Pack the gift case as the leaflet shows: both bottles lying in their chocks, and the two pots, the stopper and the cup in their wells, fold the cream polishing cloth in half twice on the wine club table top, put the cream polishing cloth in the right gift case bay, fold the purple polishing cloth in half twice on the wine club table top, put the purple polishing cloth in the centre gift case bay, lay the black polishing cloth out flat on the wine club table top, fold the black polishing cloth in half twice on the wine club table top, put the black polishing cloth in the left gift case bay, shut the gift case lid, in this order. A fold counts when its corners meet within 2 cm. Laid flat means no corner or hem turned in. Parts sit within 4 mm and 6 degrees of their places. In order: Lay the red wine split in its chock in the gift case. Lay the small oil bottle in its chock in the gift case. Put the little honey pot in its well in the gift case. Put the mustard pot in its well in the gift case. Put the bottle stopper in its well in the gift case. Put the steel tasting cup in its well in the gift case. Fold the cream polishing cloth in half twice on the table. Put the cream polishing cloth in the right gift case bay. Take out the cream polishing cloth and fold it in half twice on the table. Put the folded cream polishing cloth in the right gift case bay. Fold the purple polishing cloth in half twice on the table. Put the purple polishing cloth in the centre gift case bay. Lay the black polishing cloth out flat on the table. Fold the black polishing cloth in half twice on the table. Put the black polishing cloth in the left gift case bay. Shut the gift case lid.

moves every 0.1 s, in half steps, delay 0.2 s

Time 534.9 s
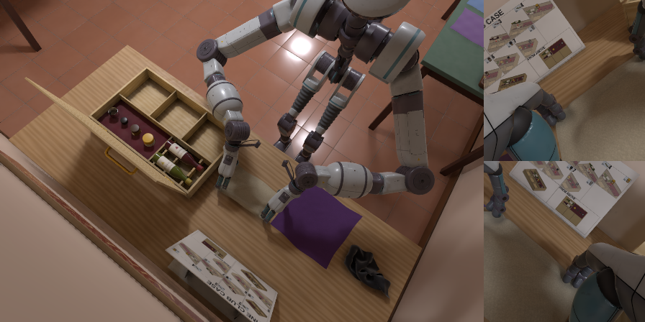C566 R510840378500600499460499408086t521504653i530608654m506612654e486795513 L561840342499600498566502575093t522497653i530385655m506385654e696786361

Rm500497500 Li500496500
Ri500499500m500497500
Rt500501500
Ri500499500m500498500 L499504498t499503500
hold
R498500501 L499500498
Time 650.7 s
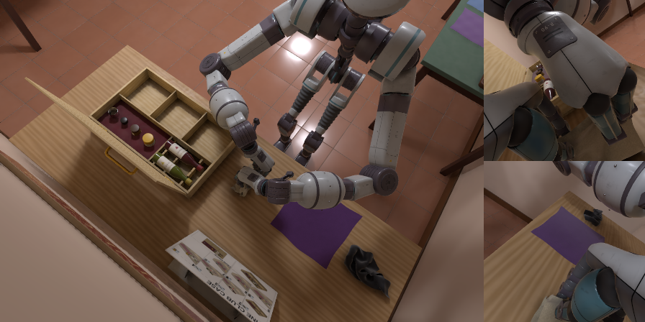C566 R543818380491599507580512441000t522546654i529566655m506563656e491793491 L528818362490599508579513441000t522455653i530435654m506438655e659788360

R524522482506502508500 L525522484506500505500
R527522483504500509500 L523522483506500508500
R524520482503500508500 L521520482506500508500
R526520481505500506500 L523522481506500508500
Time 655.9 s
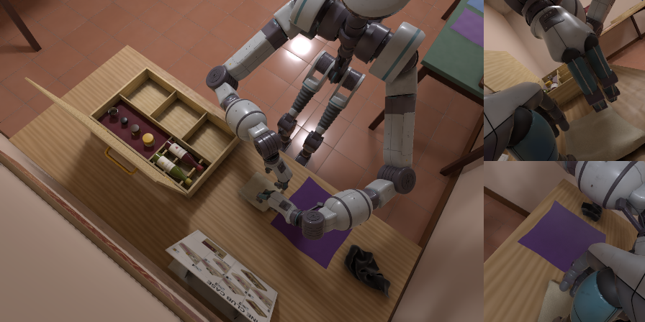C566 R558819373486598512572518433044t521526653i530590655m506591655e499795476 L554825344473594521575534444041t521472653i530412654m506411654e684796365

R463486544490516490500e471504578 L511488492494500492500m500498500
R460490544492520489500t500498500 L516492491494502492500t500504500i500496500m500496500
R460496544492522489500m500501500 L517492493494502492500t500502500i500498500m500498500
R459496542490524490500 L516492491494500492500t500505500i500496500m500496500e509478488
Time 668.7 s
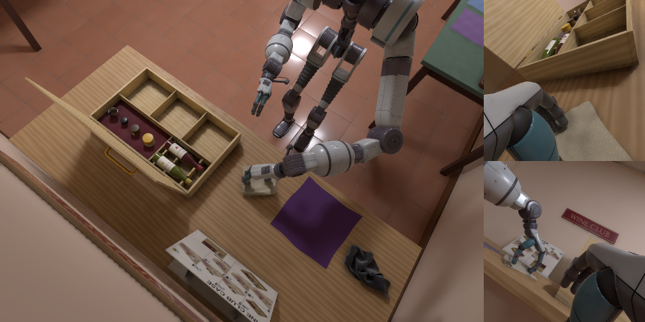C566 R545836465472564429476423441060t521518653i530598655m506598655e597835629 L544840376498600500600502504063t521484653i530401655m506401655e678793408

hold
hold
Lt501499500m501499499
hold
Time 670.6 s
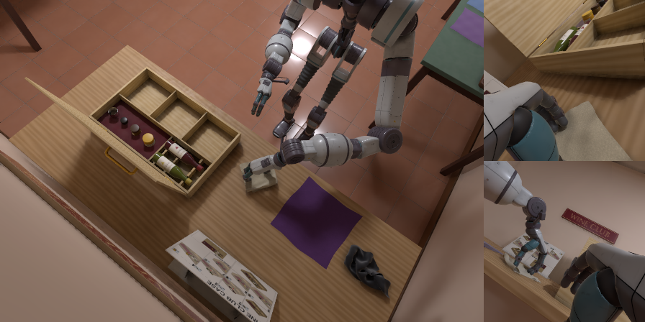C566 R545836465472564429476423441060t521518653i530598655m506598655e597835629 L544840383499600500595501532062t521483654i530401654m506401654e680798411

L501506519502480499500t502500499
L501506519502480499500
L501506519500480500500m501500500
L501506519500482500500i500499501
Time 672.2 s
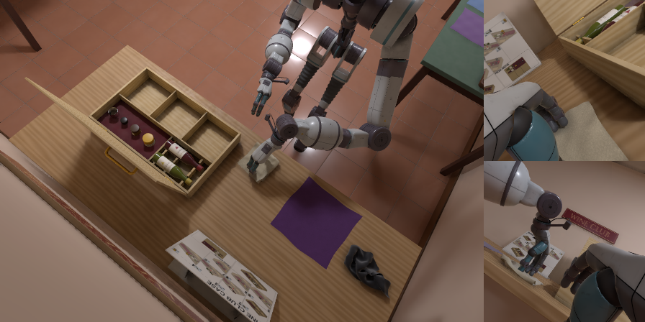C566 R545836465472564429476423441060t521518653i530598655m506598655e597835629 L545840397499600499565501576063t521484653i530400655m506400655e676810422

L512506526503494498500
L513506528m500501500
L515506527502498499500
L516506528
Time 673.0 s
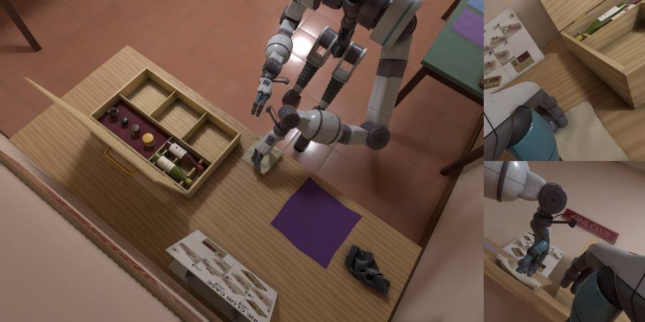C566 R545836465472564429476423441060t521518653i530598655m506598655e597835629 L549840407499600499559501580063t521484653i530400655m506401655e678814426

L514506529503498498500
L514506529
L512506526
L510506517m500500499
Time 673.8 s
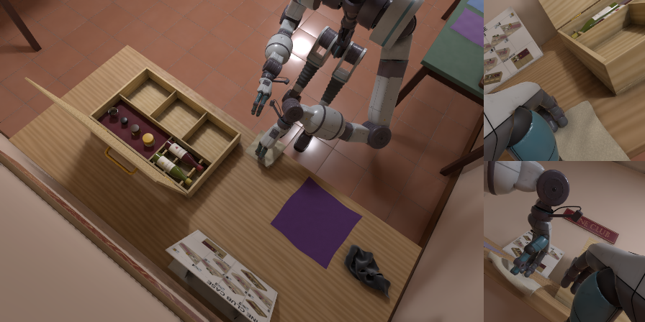C566 R545836465472564429476423441060t521518653i530598655m506598655e597835629 L554840415499600500559500581063t521483653i530400654m506401653e681817428

hold
Li500500501
hold
R503502498498502501500t500499500i500501500m500501500 L501498502
R510506493497504502500 L501482502
R519508486494506502500t500498500i500502500m500503500 L502464499
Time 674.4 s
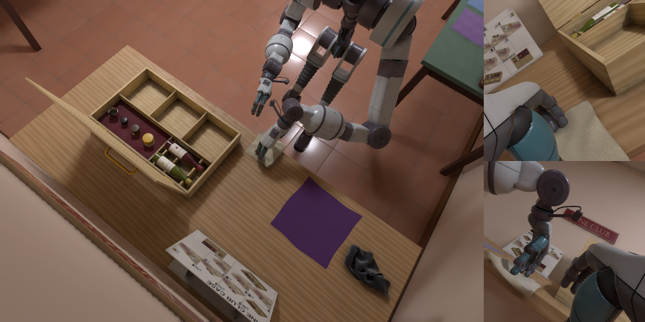C566 R545836465472564429476423441060t521518653i530598655m506598655e597835629 L554840415499600500559500581063t521484653i530400655m506401654e681817428

R524508482492506503500m500502500 L506448495
R527510480491506504500t500498500i500502500m500502500 L517446490501500502500
R527510480494506505500 L530450480501500502500
R529510479495506504500t500498500i500502500m500501500 L538456474502502503500e536478478
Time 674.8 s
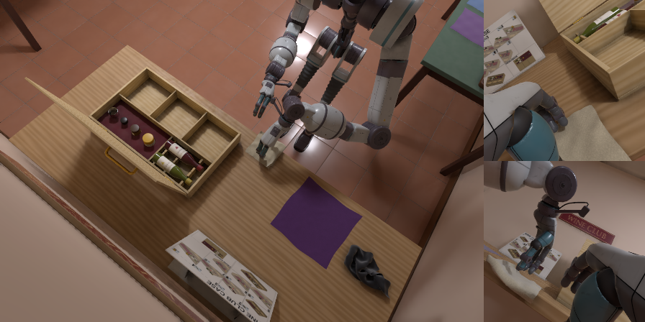C566 R548838463468561428475421444063t521516653i530600655m505600655e608836624 L554833415499600501559500581063t521484653i530400655m506401655e680815427

R526506478494504502500 L540456470504502505500e541476478
R520504483 L532466476
R508504491498502501500 L516484488503500500500
R502502499e503498498
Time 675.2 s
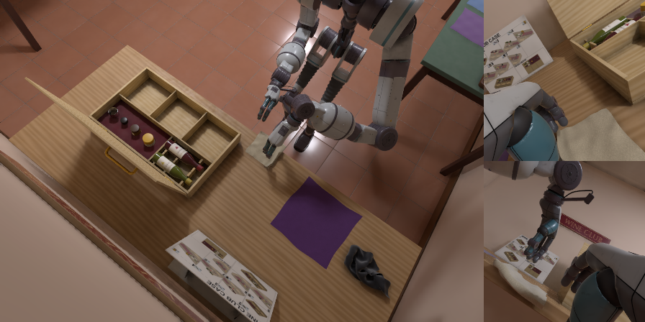C566 R554839458464557426475418449067t521515653i530601655m505601655e622837617 L561823411497600502559501580063t521484653i530400655m506401655e686811423

Re494500505
hold
hold
Re486500505
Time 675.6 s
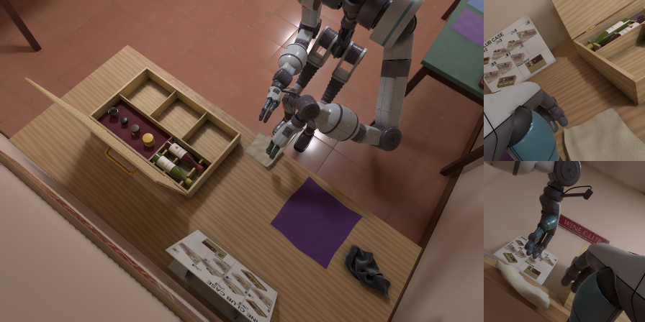C566 R555839457463556426475417450067t521514653i530602655m505601655e624837616 L563821409497600503559500580063t521484653i530400655m506401655e688810422

hold
Re485500506
hold
Re483502507
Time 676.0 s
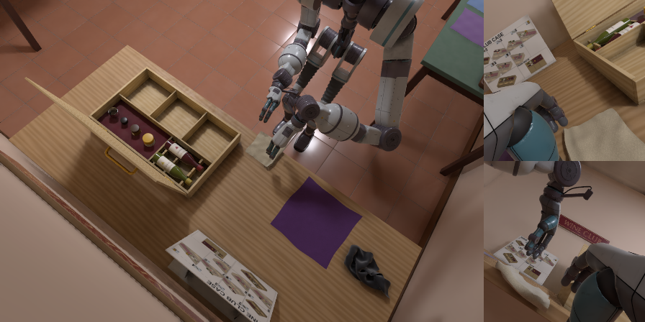C566 R555839457463556426475417450067t521514653i530602655m505601655e622837617 L563821409497600503559500580063t521484653i530400655m506401655e688810422

Re479502508
Re477502509
Re476500508
Re473502510
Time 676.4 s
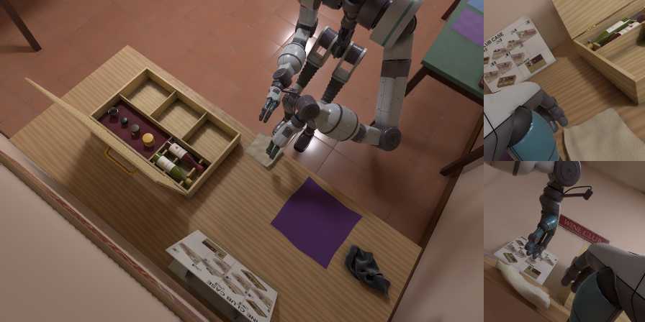C566 R555840457463556426475417450067t521514653i530602655m505601655e619837618 L563822409497600503559500580063t521484653i530400655m506401655e688810422

Re465502510
Re458502514
Re447500516 L500498500
Re436498517
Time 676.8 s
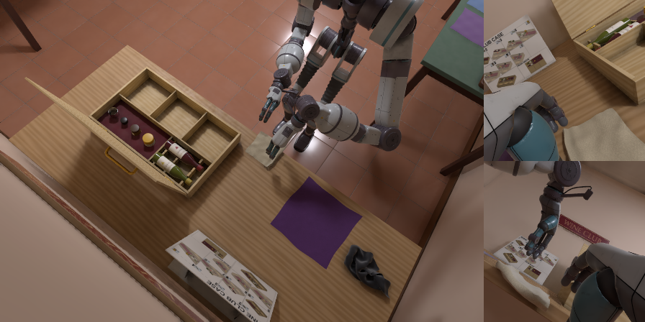C566 R555840457463556426475417450067t521514653i530602655m505601655e614837620 L563822409497600503559500580063t521484653i530400655m506401655e688810422

Re426496517
R502500499m500501500e423496514 L502498499
R511502492498500501500e467502499 L516486491501500502500
R520504483497502502500t500499500i500501500e520508483 L533470481502500503500
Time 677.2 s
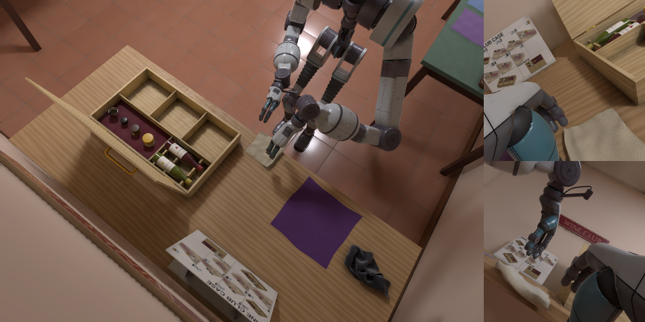C566 R555839457463556426475417450067t521514653i530602655m505601655e601837624 L563821409497600503559500580063t521484653i530400655m506401655e688810422

R528504477494504502500e545510474 L547464470502502503500t500499500i500501500
R529506476494504502500m500501500e521508477 L552470466502502503500i500502500m500501500
R525508477495504504500e502510479 L553480464502500503500t500496500
R521506475495504504500 L553484464504500502500t500499500
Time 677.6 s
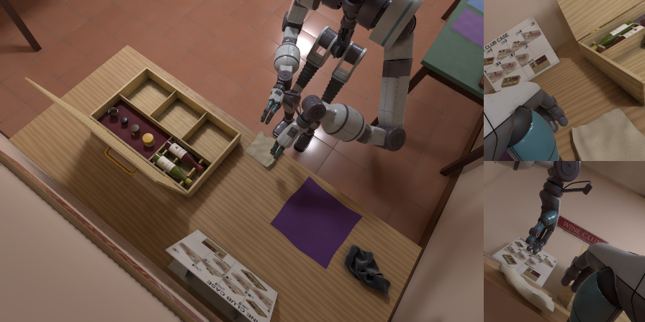C566 R558840455461554425475416452068t521514653i530602655m505602655e601838621 L569816406495600504560500580063t521484653i530401655m506401655e694808420

R521506475497504502500 L554486463504500502500t500498500i500502500m500501500
R523502473497504502500e491510474 L556486461502500503500t500493499i500506499m500503499
R521504472e485510473 L556488464t500498500i500502500m500503500
R516504471498502501500e477510472 L554488465502500503500t500495500i500504500m500502500
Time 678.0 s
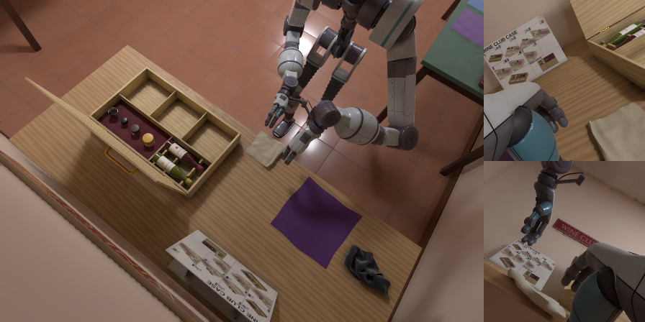C566 R563841450458550425476414456069t521513653i530603655m505603655e602840617 L580813398493600506560499580059t521481653i530402655m506402655e706803419

R516504471497504500500e467512469 L551488468t500501500i500499500m500502500
R517506470498504501500e460510470 L551488465502500503500i500501500m500501500
R517504470498504501500e478510467 L553486464t500501500m500502500
R516502471 L556486464502500503500m500501500
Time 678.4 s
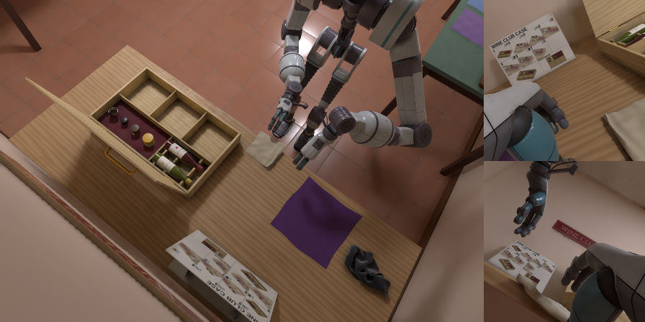C566 R567842444456549425475413458069t521513653i530603655m505603655e597842611 L591810391491599507560500580051t522477653i530407655m506404654e719798420

R513504478498502501500e499508476 L547490473t500498500i500502500
R511502485e489506481 L533492481t500499500i500501500m500501500
R504500492e487504489 L515494489
Re495500496 Li500499500
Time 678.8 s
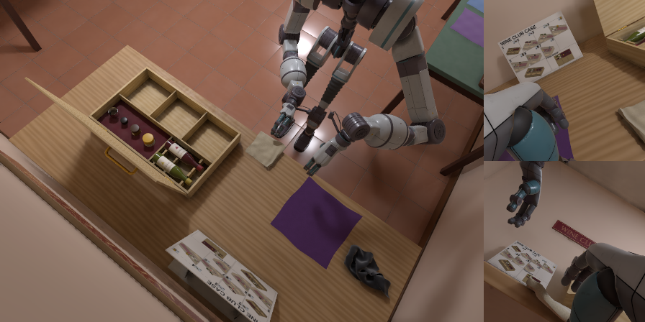C566 R570842438454547425475412460069t521513653i530603655m505603655e594844604 L601807385489599508560500580051t521478653i530407655m506406654e730792421

R500500500
hold
hold
hold
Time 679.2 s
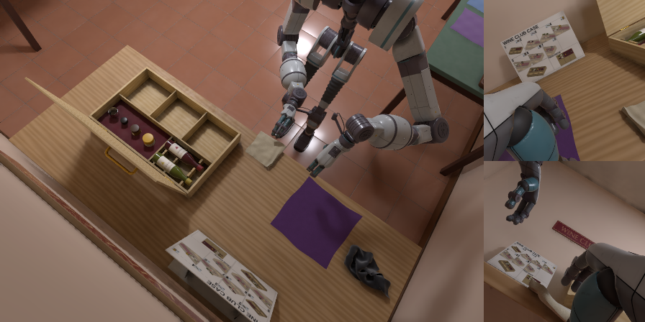C566 R570842437453547425475412460069t521513653i530603655m505603655e593845603 L603807383489599508560500580050t521477653i530407655m506407654e732791421

R495506496
R490510493
R483512487
R480512483
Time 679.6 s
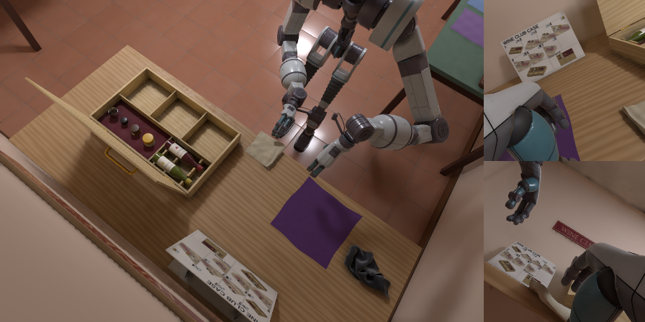C566 R570843437453547425475412460069t521513653i530603655m505603655e592845603 L603807383489599508560500580050t521477653i530407655m506407654e732791421

R479508478
R481504477
R486502481
R491502487
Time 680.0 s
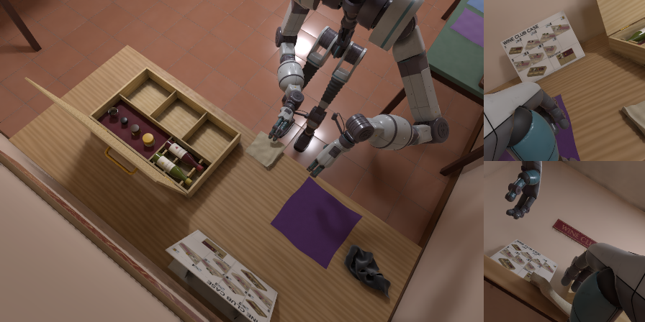C566 R567845433453547425475412460069t521513653i530603655m505603655e590845600 L603807383489599508560500580050t521477653i530407655m506407654e732791421

R495500494
hold
hold
hold
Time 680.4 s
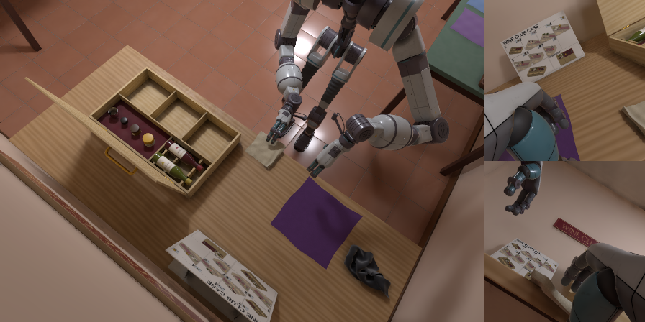C566 R564845430453547425475412460069t521513653i530603655m505603655e589846597 L603807383489599508560500580050t521477653i530407655m506407654e732791421

R495498494e490502493
R493496488e478502487
R491496484e471502481
R492496486500500497500t500502500i500498500m500498500e473500483
R497496492t500501500i500499500m500499500e483500490
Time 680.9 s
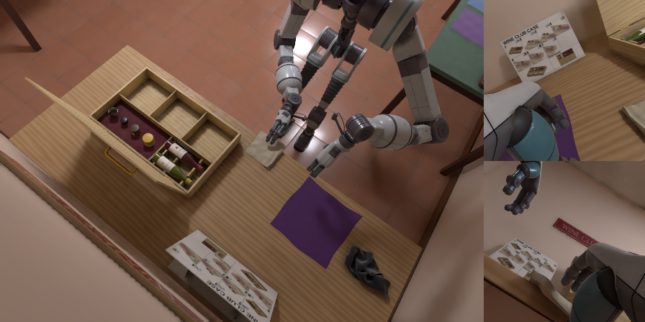C566 R564845429453547425475412460069t521513653i530603655m505603655e587846595 L603807383489599508560500580050t521477653i530407655m506407654e732791421

R500494500500500500500t501505500i500497500m500498500
R502496503t500501500i500499500
R502496503t500504500i500496500m500495500
R502496503t500506500i500493500m500492500
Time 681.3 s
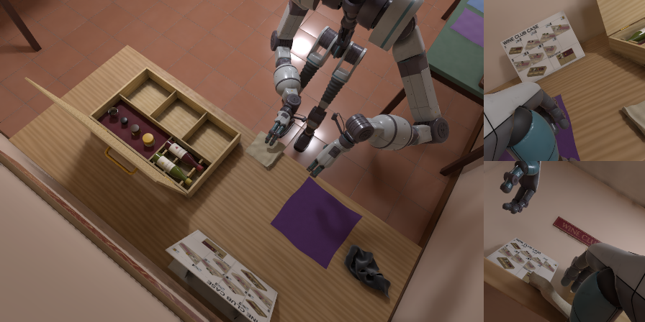C566 R563844427454547425474412460066t521515653i530601655m505602655e583846594 L603807383489599508560500580050t521477653i530407655m506407654e732791421

R502498503t500509500i500490500m500489500
R502498503t500511500i500489500m500489500
R502496503t500510500i500494500m500495500
Rt500510500i500494500m500495500
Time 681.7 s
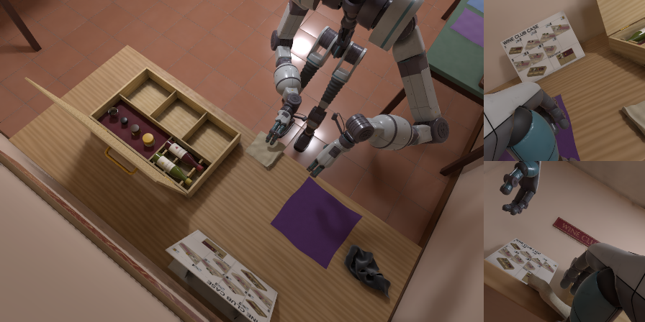C566 R563843428454547425475412460053t521521653i530594655m505594655e583846594 L603807383489599508560500580050t521477653i530407655m506407654e732791421

R501496502t500509500i500494500m500493500
R502496503t500509500i500494500m500490500
R504496505t500504500i500494500m500494500
R504496505t500504500i500494500m500494500
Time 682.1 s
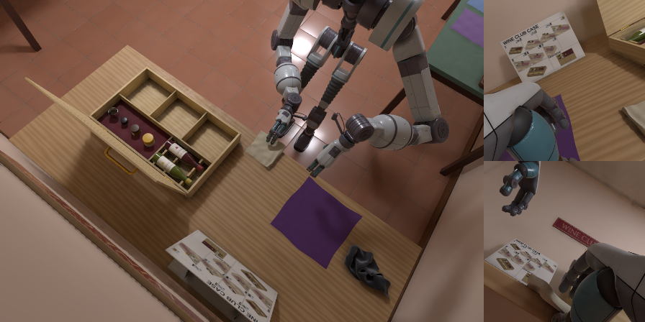C566 R564843429454547425475412460032t521533653i530585655m505586655e584846595 L603807383489599508560500580050t521477653i530407655m506407654e732791421

R501498504t500504500i500494500m500494500
R501498504i500494500
R501498504t500505500i500494500m500494500
Rt500505500i500494500m500494500
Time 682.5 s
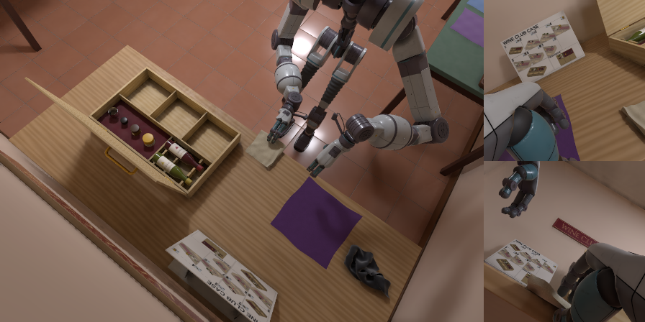C566 R564842429454547425475412460018t522539654i530578655m505577655e584846596 L603807383489599508560500580050t521477653i530407655m506407654e732791421

R500498500t500505500i500494500m500494500
Rt500505500i500494500m500494500
Rt500505500i500493500m500494500
Rt500505499i500493499m500494499
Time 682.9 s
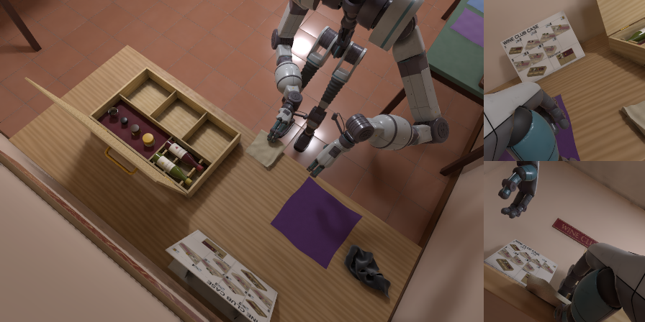C566 R564841430454547425475412460005t522545654i530571655m505569655e584846596 L603807383489599508560500580050t521477653i530407655m506407654e732791421

Rt500506499i500492498m500494499
Rt500506498i499495498m501497498
Rt501512496i499492497m501495497
Rt501518494i499489496m501494496
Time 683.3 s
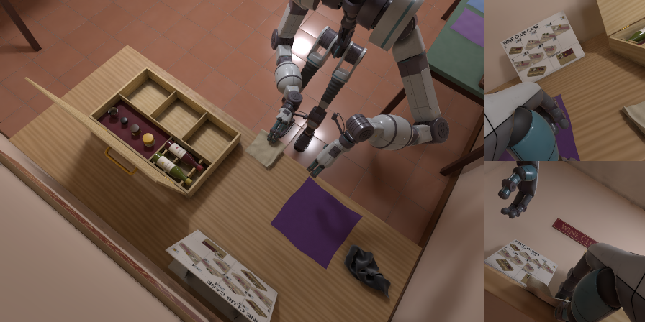C566 R564841430454547425475412460000t522545654i530566656m505565656e584846596 L603807383489599508560500580050t521477653i530407655m506407654e732791421

Rt501519494i499487496m500493497
hold
hold
Ri500488495
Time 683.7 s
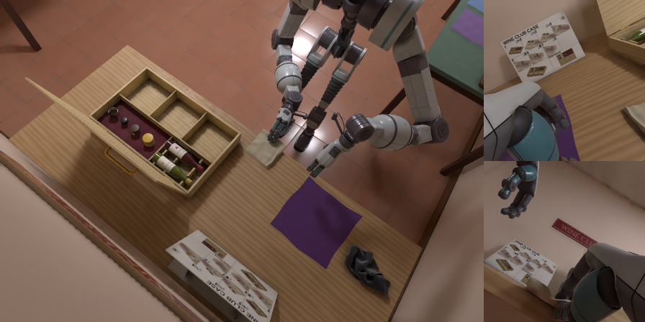C566 R564841430454547425475412460000t522546654i530566656m506565655e584846596 L603807383489599508560500580050t521477653i530407655m506407654e732791421

Rm501494497
R500500500
R499490498502500499500
R499476496505500496500
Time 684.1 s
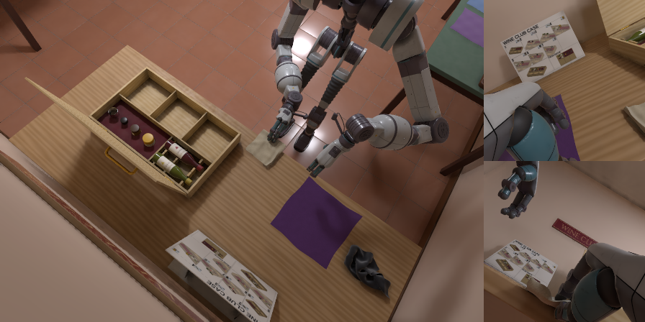C566 R564841430454547425475412460000t521546654i530565655m505564655e584846596 L603807383489599508560500580050t521477653i530407655m506407654e732791421

R497462492506500495500
R497454492509500496500e490502483
R493450490511500495500e458500476
R491452487512500493500e454500467
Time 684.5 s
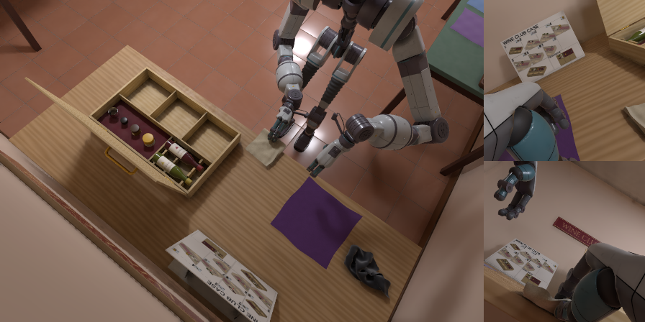C566 R564837429455550426473413458000t522546654i531565655m505564655e587846595 L603807383489599508560500580050t521477653i530407655m506407654e732791421

R489456485515500489500e463502460
R488456484517500490500e465502456
R488452484517500490500e460500450
R485452483517500490500e460498445
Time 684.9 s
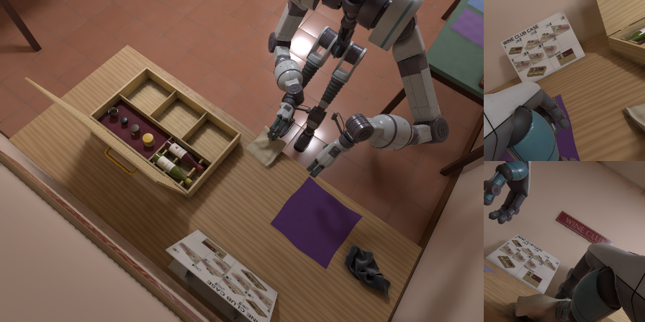C566 R562828427457558431469419451000t522546654i531565655m505564655e579847589 L603807383489599508560500580050t521477653i530407655m506407654e732791421

R485454483517500490500e462496441
R485454483517500490500e465494436
R484456482516502488500e469494431
R483460480516502488500e468492426
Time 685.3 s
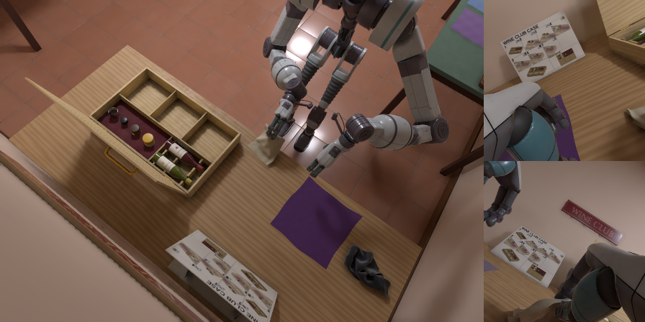C566 R560819424462569439463428441000t522546654i531565655m505564655e571846578 L603807383489599508560500580050t521477653i530407655m506407654e732791421

R479458478519502489500e452484421
R477456479519502489500e435474419
R475458479519502489500e440470418
R475462479519502489500e442468418
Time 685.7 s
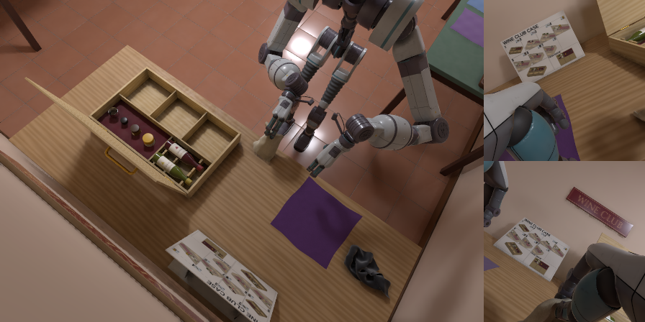C566 R556811420467579448457438434000t522546654i531565655m505564655e564844563 L603807383489599508560500580050t521477653i530407655m506407654e732791421

R476458481518502487500e439462421
R474458485518504487500e445460426
R473460490515504489500e447458437
R474462495514502492500e442456448
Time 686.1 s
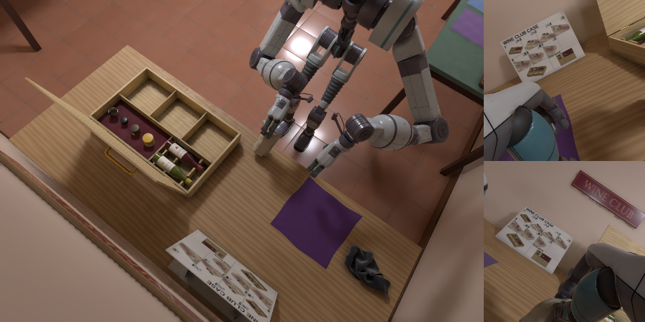C566 R552803417473587459452451427000t522547654i531565655m505564655e551837547 L603807383489599508560500580050t521477653i530407655m506407654e732791421

R470462500512502493500e449460458
R466460505511504492500e469468461
R466462508510504493500
R468462506510504493500
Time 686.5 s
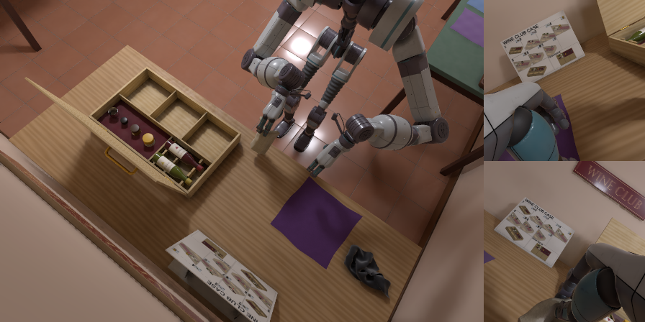C566 R546795416478592468448461424000t522547654i531565655m505564655e540829536 L603807383489599508560500580050t521477653i530407655m506407654e732791421

R469462505510504493500
R471464504510504493500
R476472505508502494500
R485482503506502498500
